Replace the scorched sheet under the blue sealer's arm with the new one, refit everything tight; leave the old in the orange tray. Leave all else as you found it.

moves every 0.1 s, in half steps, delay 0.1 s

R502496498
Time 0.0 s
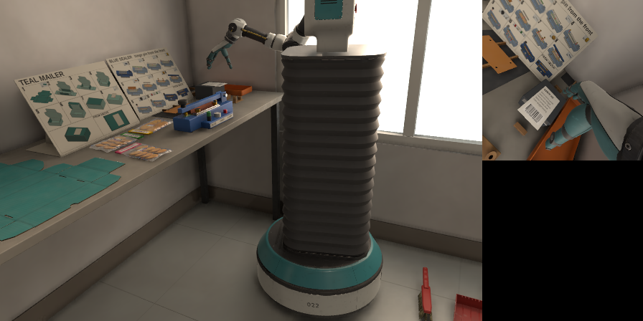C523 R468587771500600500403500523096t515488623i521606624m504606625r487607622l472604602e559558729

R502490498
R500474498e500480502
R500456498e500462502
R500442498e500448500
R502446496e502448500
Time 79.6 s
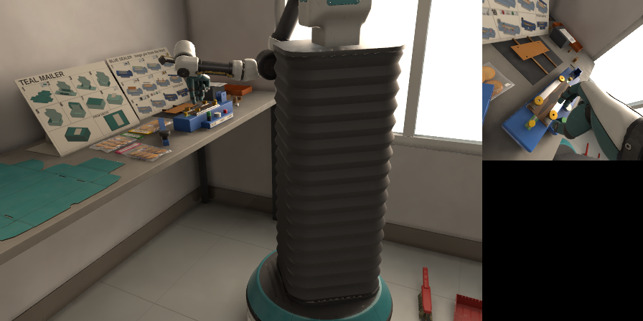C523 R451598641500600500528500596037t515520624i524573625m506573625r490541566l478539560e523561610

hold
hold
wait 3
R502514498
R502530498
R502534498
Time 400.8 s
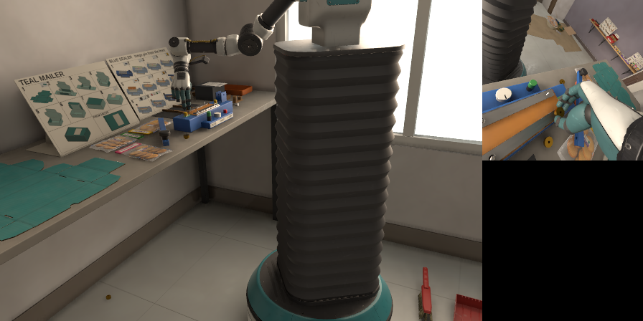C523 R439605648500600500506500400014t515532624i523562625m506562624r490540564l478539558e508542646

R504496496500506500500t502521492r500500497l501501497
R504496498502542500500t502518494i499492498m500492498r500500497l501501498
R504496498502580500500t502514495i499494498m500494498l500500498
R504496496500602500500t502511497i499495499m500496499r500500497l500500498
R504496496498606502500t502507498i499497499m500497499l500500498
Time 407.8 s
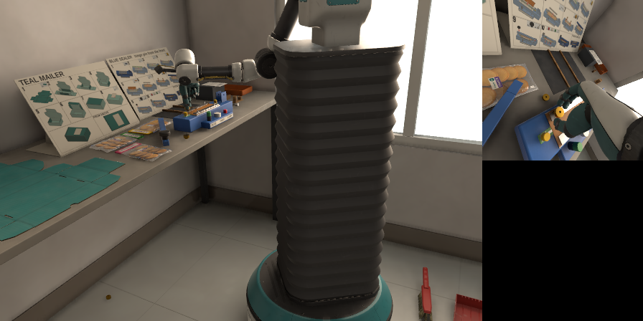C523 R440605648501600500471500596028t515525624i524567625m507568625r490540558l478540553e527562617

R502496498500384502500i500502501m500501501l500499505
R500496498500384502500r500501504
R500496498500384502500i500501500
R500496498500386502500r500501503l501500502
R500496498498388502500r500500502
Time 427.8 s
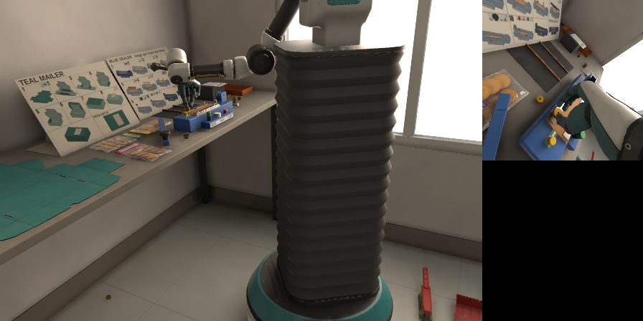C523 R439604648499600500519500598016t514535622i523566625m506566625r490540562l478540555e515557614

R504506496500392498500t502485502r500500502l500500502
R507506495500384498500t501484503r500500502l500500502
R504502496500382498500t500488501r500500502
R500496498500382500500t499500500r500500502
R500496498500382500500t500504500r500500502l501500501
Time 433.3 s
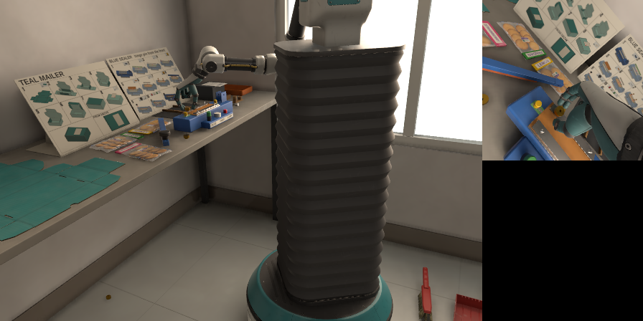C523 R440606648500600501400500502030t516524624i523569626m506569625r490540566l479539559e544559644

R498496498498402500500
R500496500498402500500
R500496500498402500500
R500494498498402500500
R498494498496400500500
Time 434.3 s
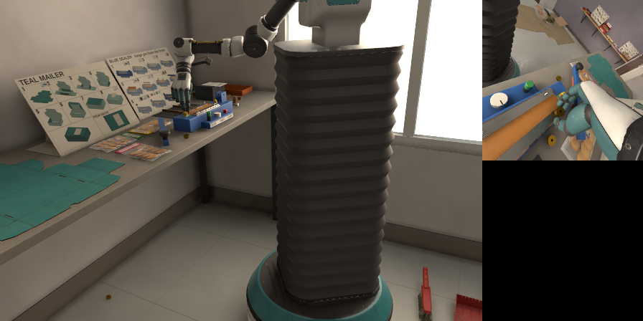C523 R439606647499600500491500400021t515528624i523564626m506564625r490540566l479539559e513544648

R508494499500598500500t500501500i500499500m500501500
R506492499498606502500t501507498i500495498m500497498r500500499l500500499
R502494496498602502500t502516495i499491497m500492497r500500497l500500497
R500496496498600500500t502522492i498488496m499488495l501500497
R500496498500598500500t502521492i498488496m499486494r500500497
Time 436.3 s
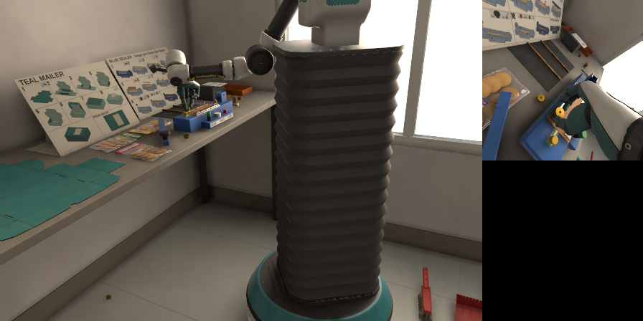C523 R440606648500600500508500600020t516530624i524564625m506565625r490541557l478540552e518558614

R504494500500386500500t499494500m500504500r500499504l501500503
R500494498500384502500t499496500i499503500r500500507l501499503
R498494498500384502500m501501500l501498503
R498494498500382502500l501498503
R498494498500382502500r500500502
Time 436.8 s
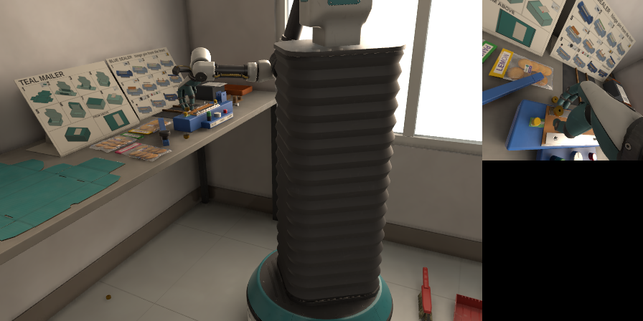C523 R440606648501600500422501562030t515524624i523569625m506570625r490540564l479538557e539564627

R498494498500386504500r500500502l500500502
R498494498498388504500
R498492496498392502500
R498492496498398502500l500501501
R498492496498402502500
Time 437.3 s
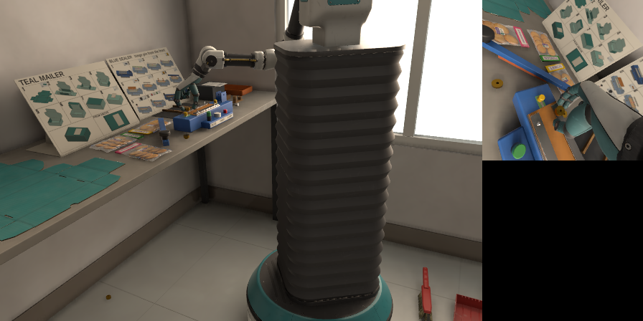C523 R440606648501600501403501475030t515524624i523569625m507570625r490540566l479538559e542556650

R498494498498404502500
R498492498498402502500
R498492498498398502500
R496492498498396502500t500503500i500496500m500496500
R496492498498392502500m500495500
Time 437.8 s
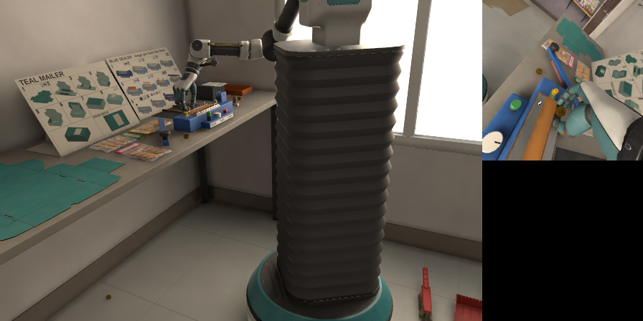C523 R440606648500600501455501411029t515524624i523568625m507569625r490540566l479539559e525548654

R498492496498394500500
R501492494498424500500t500503501m499500500
R501492494498462500500t500504500i500498500m500497499
Rt501517496i499491498m500491497r500500497l500500498
R502492498500498500500t500501500i501500500m500499500r499500500l500500501
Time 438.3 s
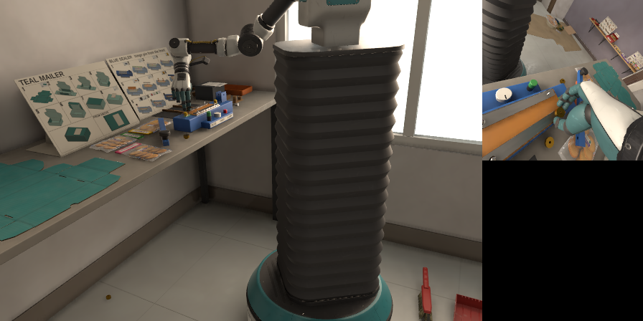C523 R440606648500600500506500400017t515531624i523563625m506563624r490540565l479539559e508542646

Ri500502501r500500501l500500501
Rt500497501
R502496496
R502496498500502500500t500502500i500498500m500498500
R502498500500534500500t500506499i500496499r500500499l500500499
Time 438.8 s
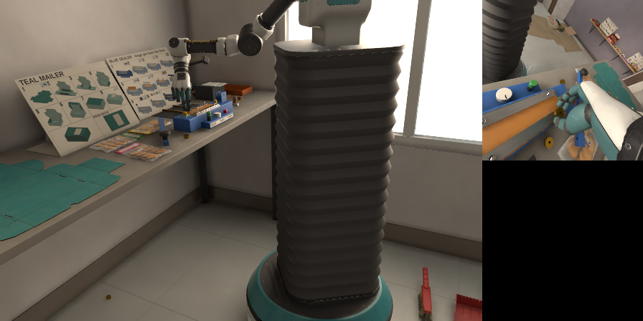C523 R440606647500600500506500400021t515529625i523564626m506564625r490540566l478539560e508542646

R502498500502574500500t501514496i500493498m500495498r500500497l501500498
R506496499500600500500t500502500i500499500m500499500r500500499l501500500
R504494496500606502500r500500501
R502494496500604502500l500500501
R500496496500600502500t501505499i499497499m500497499r499500500
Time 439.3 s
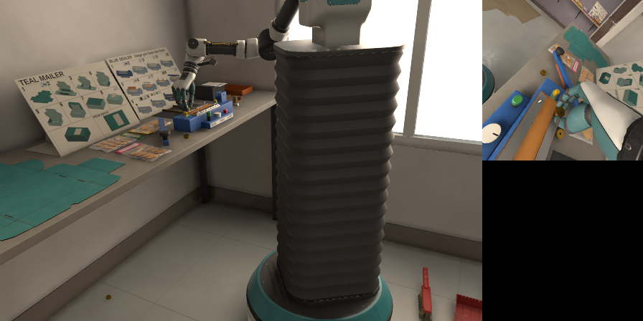C523 R440606648501600500435501424018t515531625i524563626m506564626r490540566l479539559e531550655

R500496498500598502500t501509497i499495498m500496498r500500497l500500497
R500496498500596502500t501506498i500496499
R500496498502596502500t500504499m500496499r500500497
R500496498502600502500t500505499m500495499r500500497l500500498
R500496498502604502500l500501498
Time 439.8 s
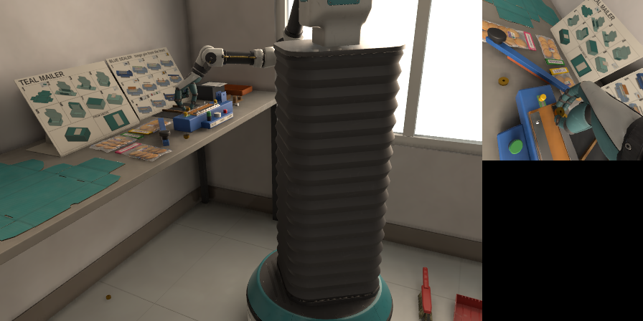C523 R440605647500600500400500498016t515532624i524562626m506564626r490540562l479539556e544559645

R500498500502610500500r500501497l500501498
R500498500502614500500t500505499m500496498
R502498500502614498500t500504499i499498499
R502498500502614498500t500503499m500497499r500501500
R502496500502616498500m500498499r500500501l500500501
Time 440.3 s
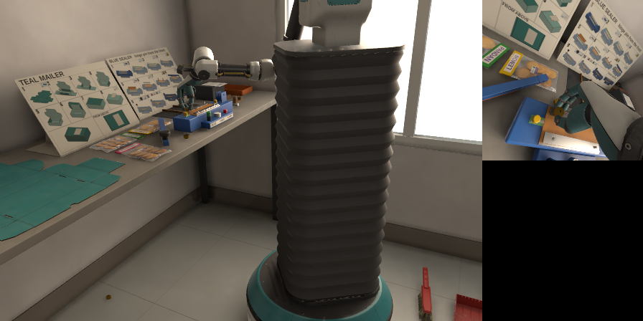C523 R440606648500600499441501581016t515532624i524563625m507563625r490541560l479540554e535564622

R500496498502616500500t500502500i499498500m500499500r500500502
R500496498502616500500t500501500i500499500r500500501
R502496500502614500500t500501500i500501500m500501500r500500499l500500499
R502496500502560498500t501498500i500502500m500503500
R500494498500474500500t501496500i500505500m500506500
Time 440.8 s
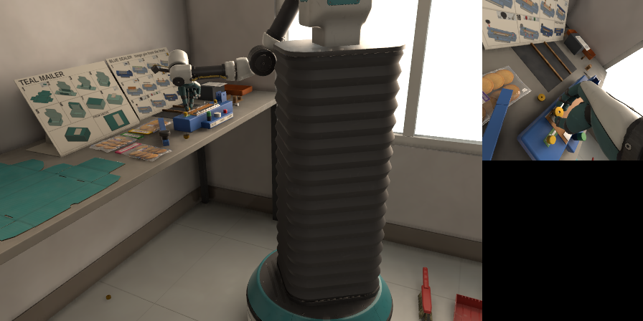C523 R440606648500600500524500597018t513530625i524563626m507563625r490541560l478540555e516557614

R502496498498410500500t502494499i500506500m500506500r500500502l500500501
R506496501500388500500r500499504
R504496500502384502500r500499504l500500502
R500496498500382502500t500499500
R498496496500382502500r500500502l500500502
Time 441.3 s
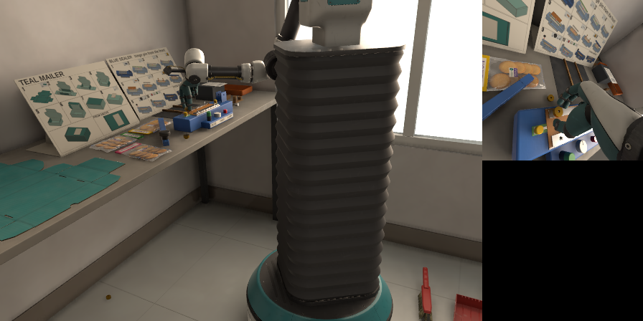C523 R440606648501600500442500581030t515524624i524569626m507569625r491540564l478540556e535564622

R498496498500384502500
R500496498500386502500r500500502l500500502
R500494498498388502500l501499502
R500494496498390502500l501499502
R500492496498396502500
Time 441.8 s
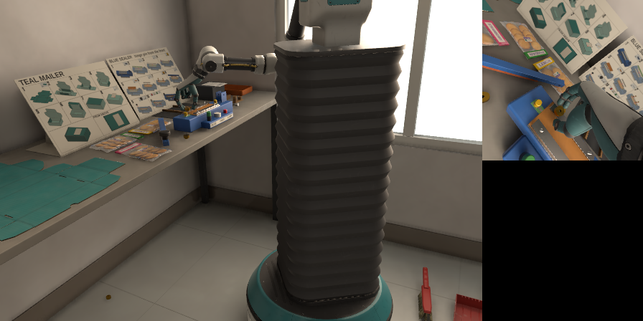C523 R440606648501600501400501498030t515524624i524569626m507569625r491540566l479539559e544559645

R500494496498402502500
R498494498498404502500
R498494498498402502500
R498492498496400502500
R498492496496398500500
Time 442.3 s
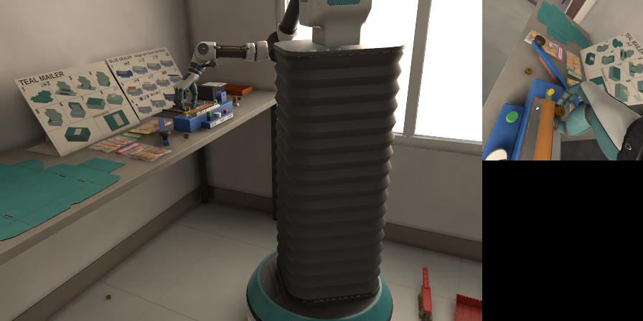C523 R440606648500600501435501424030t515524624i524569626m507569625r491540566l479539559e532550655

R498492498498394500500t500504500i499495500m500496500
R498494496498390500500
R501492494498428502500t500504500i500494500m500496500
R501492494498506500500t500504500i500496500m500496500
R504494498500572500500
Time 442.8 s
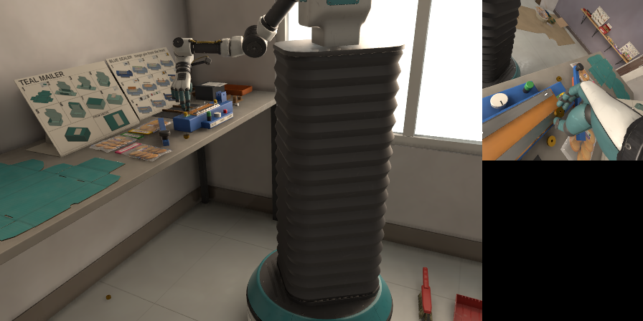C523 R439606647500600500488500401020t515528624i524563626m507565625r491540566l479539559e514545649

R506494499500602500500i500498500m500499500
R504494496500604502500t502515495i499491497m499493497r499501498l500500499
R500496496500602502500t503526490i498485495m499486494r500500497l500500497
R498496498500600502500l501500497
R498494498500598504500t502520493r500500497
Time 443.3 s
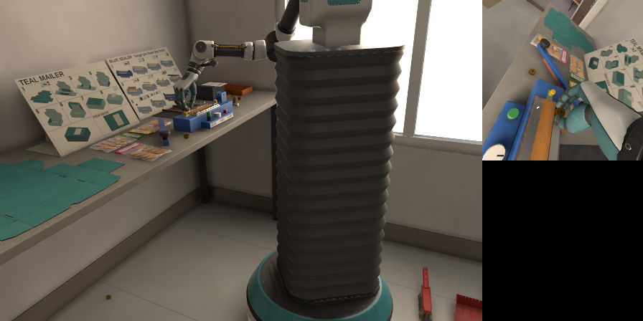C523 R440606647501600500417501444013t516534623i524560625m506564625r490540564l479539557e538552655

R498496498500596504500t501517494i497489496m499488495r500500497l501501498
R500496500500598502500t501514495i498492497m499490496l500500498
R500496500502602500500t501510497i498494498m500492497r500500497l500500498
R500496502502606500500t501506498i499496498m500495498l500500498
R500498502502612500500t501503500i499496499m501496499r500500497l500501498
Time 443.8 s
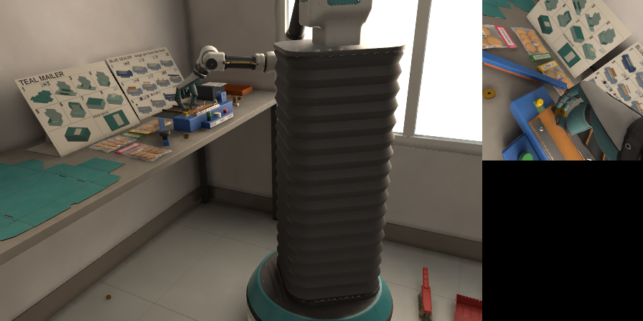C523 R440605647500600499404500527013t515533623i524560625m506563625r491540560l479540554e544562638

R500498502502614500500t500503499r500501498l500501498
R502496500502616498500t500503499i499497499m500497499
R504498500502616498500t501503499m500498499r499502499l500501499
R504498502502616498500t502504499l500501500
R502496500502616500500t502503499i499497499r500501500
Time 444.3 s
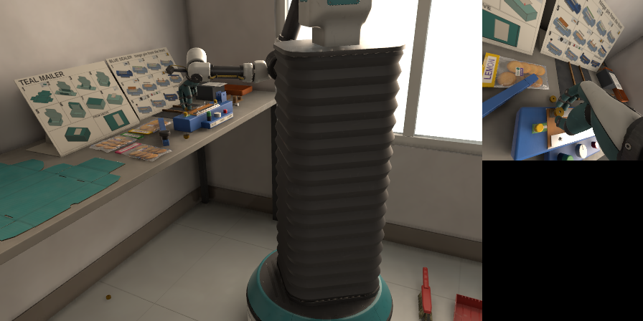C523 R440606648500600499469501595016t513531624i525561625m507562625r490542557l478541552e528562618

R500496498502614498500t501502500i500499500m500501501r501499500l500499500
R502494498502590498500t500499500i500501500m500504501
R500494498502510500500t500497500i500504500m500506501r500499500
R500496498500434500500t501495500i500509500m500506500r500499502l500500502
R504498498500394500500t502494500i500507500r499500504l501498503
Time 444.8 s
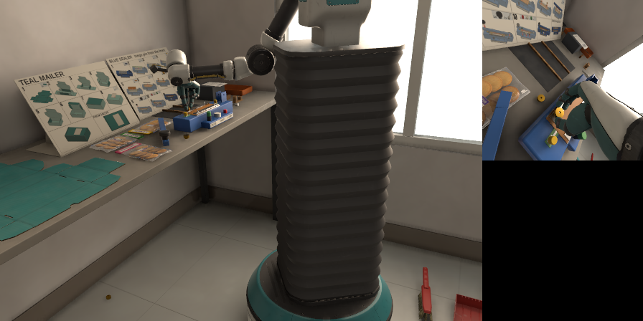C523 R439606648501600500505500600024t513528624i525565625m507567626r491540558l478540552e519559614

R504494500500384502500t501497501i499504500r500500503l501499505
R502496500500382502500r500500502
R500496500500384502500r500501504l500500503
R500496498500384502500t501500500l500500503
R500494498500384502500l500500502
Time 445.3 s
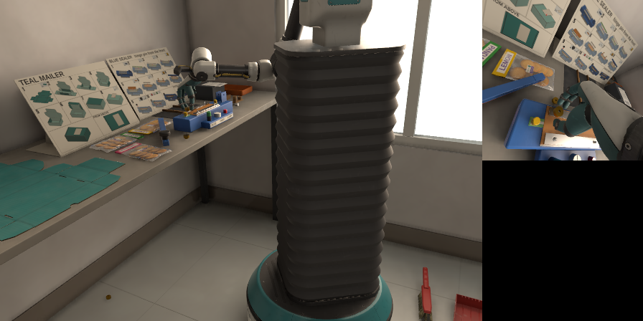C523 R440606648501600500419501559030t514524625i524569625m507569625r490541564l479539558e540564628

R500494496500386502500r500500502
R500494496498390502500
R498494496498394502500r500499501
R498494498498398502500
R498494498498402502500
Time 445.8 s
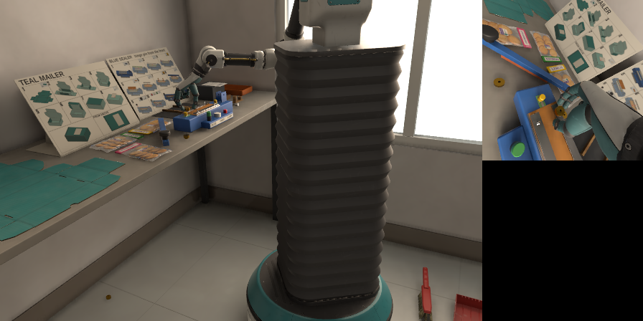C523 R440606648501600501404501471030t515524624i524569625m507569625r490540566l479539559e542556650

R500494498498404502500
R498492498498402502500
R498492498498398500500
R498492498498396500500t500502500i500498500m500498500
R498494496498392500500t501514497i499493499m499493498r500500499l500500499
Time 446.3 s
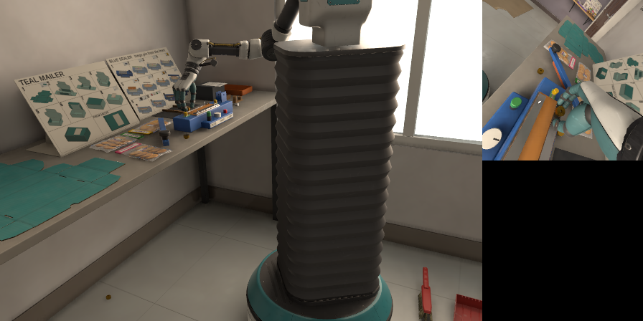C523 R440606648500600501458501409029t515524624i524569625m507569625r490540566l479539559e524548654

R499494494498398500500t500504500i500496500m500496500r499500500l500500501
R501492492496432500500t501517495i499492498m500492497r500500499l500500499
R503492494498470500500t501519493i499490497m500491496r500500497l501500497
Rt501518494i499493498m499493497l501501497
R502492496t501515495r500500497l501501497
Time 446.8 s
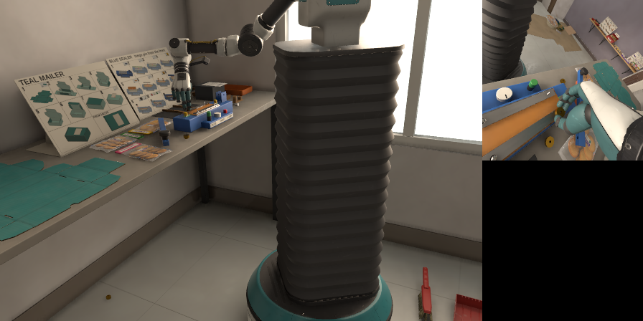C523 R440606648500600500506500400015t516532623i523562624m506563624r490540564l479539557e508542646

Rt501513497i500496499m500495499r500500497l501501498
R500494496500522500500t502521493i499492498m500491497l500500498
R500494496500562500500t504528488i498488496m500487495r500500497l500500498
R502494496500594500500t503525489i498490496m500489495l500500498
R502494496500606502500t504523491i498489497m500488496r500501497l500501498
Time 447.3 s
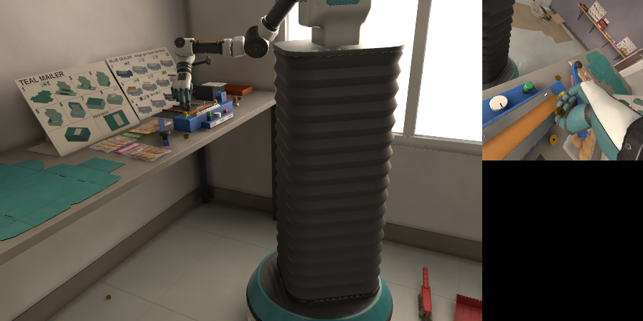C523 R440606648501600501471501404014t513533623i523562624m506563624r490540559l479540553e520547652

R500494496500604502500t506520493i499491497m500489496l500501498
R498494496500602502500t507518494i499492498m499489496
R498496500500598502500t505513496i499496499m499491496r499501499l500501499
R498502500500598502500t504508498i499500500m499492497r499501499l500501499
R500504502500596500500t502502500m500495499
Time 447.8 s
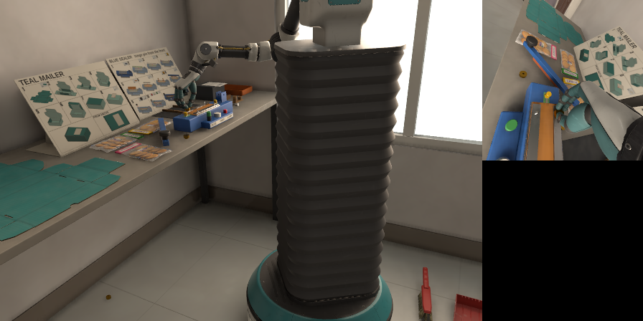C523 R440604647499600500408499460005t514539622i523557624m506562624r490542557l478542551e541554653

R502506500500598500500t502500501i500502501m500497500r500501499
R502506500500604498500t502499501i501502501m500498500r500501500l500500501
R502508498500610498500t502497501i501502501m500499500r500500502l501499502
R502508496502614496500t502496501i500502501m500500499r500499503l501499503
R502508496502616496500t501497501i500502501m500499500r500499504l501498503
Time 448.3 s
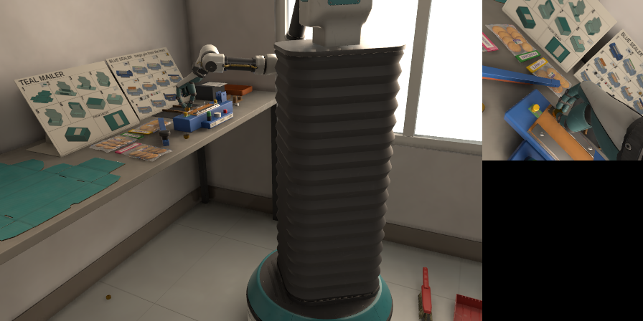C523 R440604648499600499407499537006t514538623i524559624m506560625r490542557l478541552e544562638

R500508496502616496500r500499503l500499503
R500508496502616496500t502497501m500499500r500499503
R500506496500618496500l500500502
R500506496500618496500t504496502m500501500r500500502
R500506496500616496500t505492502i500503500m500504500r500500502l500500502
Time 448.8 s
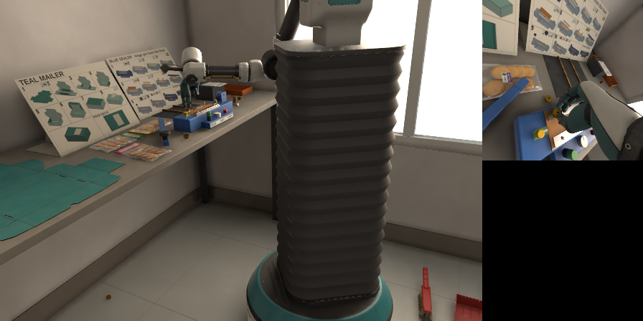C523 R440604648499600499490501600007t509538622i523560625m506559625r490540562l478540556e523560616

R499504494502600496500t506488502i500507500m500508500r500500502
R499504494502560498500t506486502i500509500m500509500r500500502l500500502
Rt507486503m500507501r500500502
Rt504490501r500500502
Rt501497500l501499501
